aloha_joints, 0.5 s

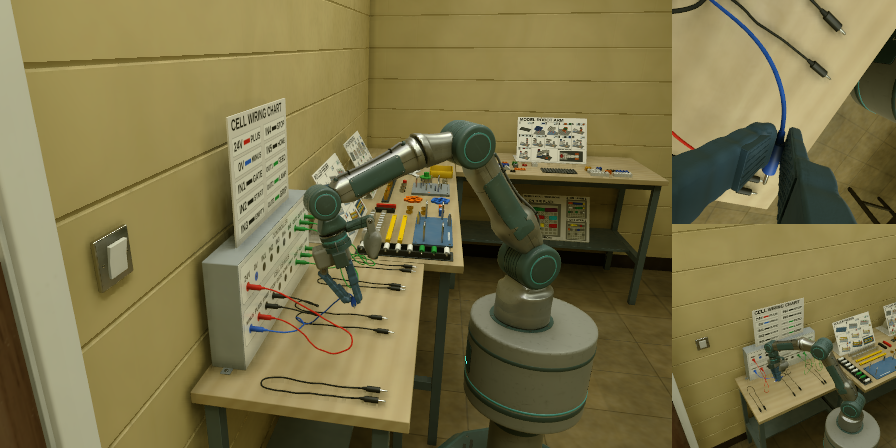R joints -37 28 84 8 84 -78, 429 339 145, -30 -6 -95, -88 -37 30, 9. Torso joints 28. Base. Camera 125 1365 716, 30 -89 -34, -95 -32 0
[-0.643, 0.497, 1.472, 0.133, 1.458, -1.355, 0.10, 0.028, 0.000, 0.000, 0.000]

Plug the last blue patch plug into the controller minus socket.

[-0.572, 0.473, 1.413, 0.235, 1.383, -0.786, 0.05, 0.028, 0.000, 0.000, 0.000]
